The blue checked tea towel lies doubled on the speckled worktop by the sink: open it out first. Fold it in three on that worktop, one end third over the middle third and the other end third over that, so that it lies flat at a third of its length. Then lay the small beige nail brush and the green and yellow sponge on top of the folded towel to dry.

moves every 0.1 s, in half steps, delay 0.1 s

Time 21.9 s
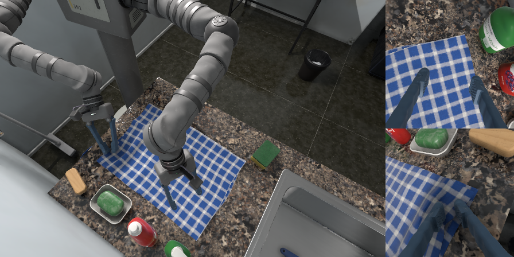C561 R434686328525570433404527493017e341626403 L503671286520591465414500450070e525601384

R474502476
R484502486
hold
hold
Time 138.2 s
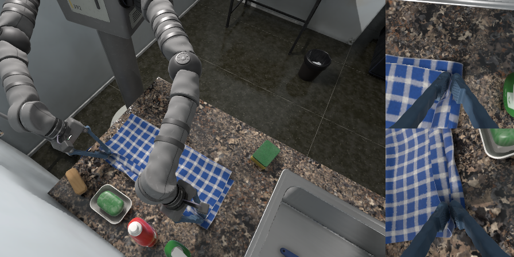C561 R433684326560580492450530419002e353632404 L516685275548586482446512417002e500619368

hold
hold
hold
hold
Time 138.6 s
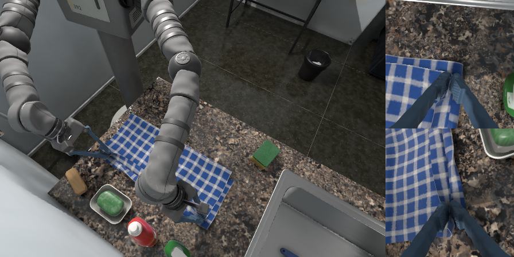C561 R433684326560580492450530419002e353632404 L516685275548586482446512417002e500619368

hold
hold
hold
hold
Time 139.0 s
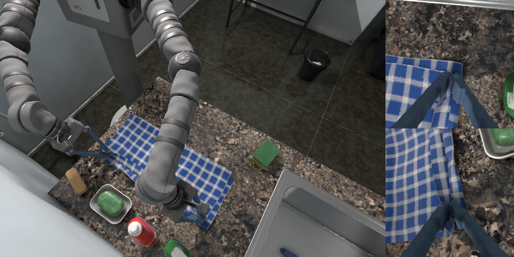C561 R433684326560580492450530419002e353632404 L516685275548586482446512417002e500619368

hold
hold
hold
hold
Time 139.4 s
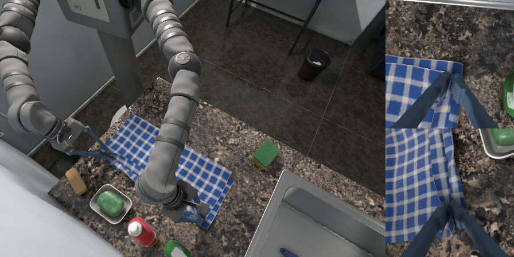C561 R433684326560580492450530419002e353632404 L516685275548586482446512417002e500619368

hold
hold
hold
hold
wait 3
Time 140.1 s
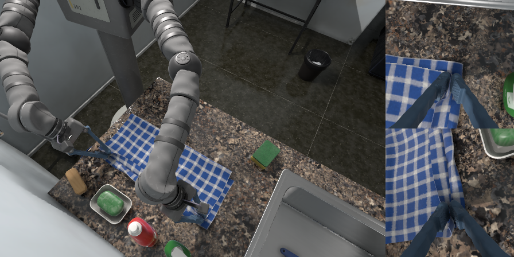C561 R433684326560580492450530419002e353632404 L516685275548586482446512417002e500619368

hold
hold
hold
hold
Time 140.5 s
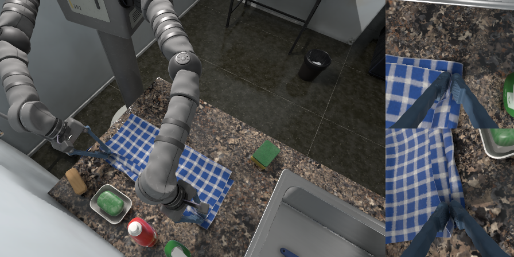C561 R433684326560580492450530419002e353632404 L516685275548586482446512417002e500619368

hold
hold
hold
hold
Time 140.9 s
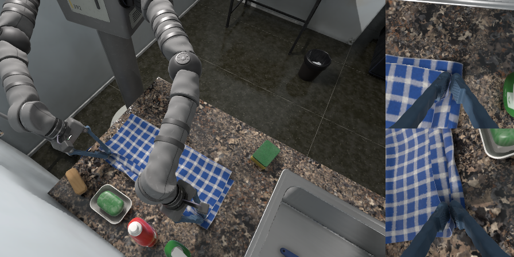C561 R433684326560580492450530419002e353632404 L516685275548586482446512417002e500619368

hold
hold
hold
hold
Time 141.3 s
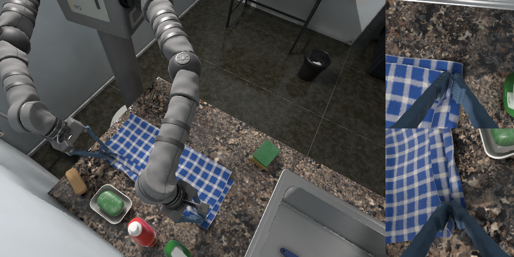C561 R433684326560580492450530419002e353632404 L516685275548586482446512417002e500619368

hold
hold
hold
hold
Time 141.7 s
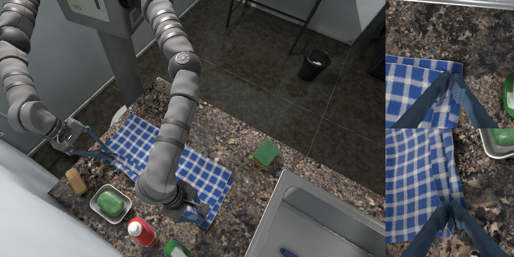C561 R433684326560580492450530419002e353632404 L516685275548586482446512417002e500619368

hold
hold
hold
hold
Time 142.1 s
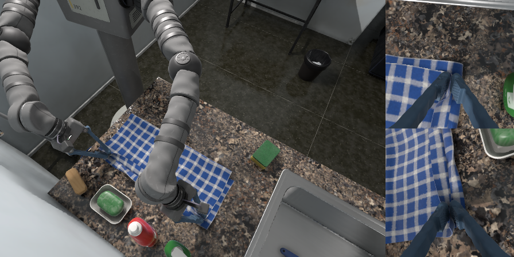C561 R433684326560580492450530419002e353632404 L516685275548586482446512417002e500619368

hold
hold
hold
hold
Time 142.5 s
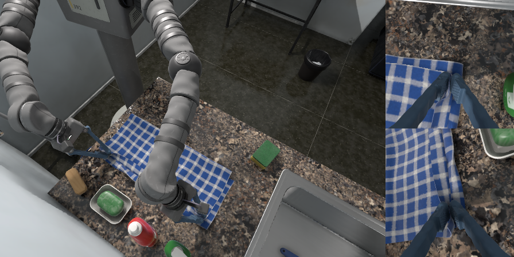C561 R433684326560580492450530419002e353632404 L516685275548586482446512417002e500619368

hold
hold
hold
hold
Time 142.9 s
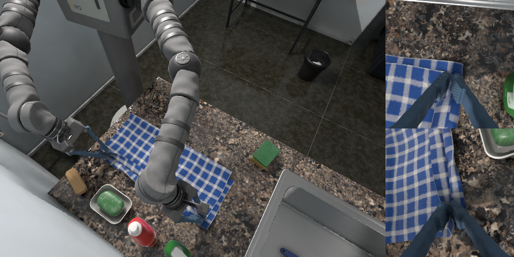C561 R433684326560580492450530419002e353632404 L516685275548586482446512417002e500619368

hold
hold
hold
R500496502498502494500 L502496500500500506500
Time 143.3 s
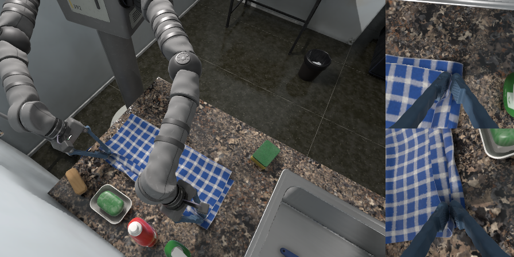C561 R433684326560580492450530419002e353632404 L516685275548586482446512417002e500619368

R498490504496504486500 L504490500502500512500
R496484506494506478500 L508484502504498518500
R496480506494508474500 L508482502504498522500
R498480506494508476500 L508484502504498520500
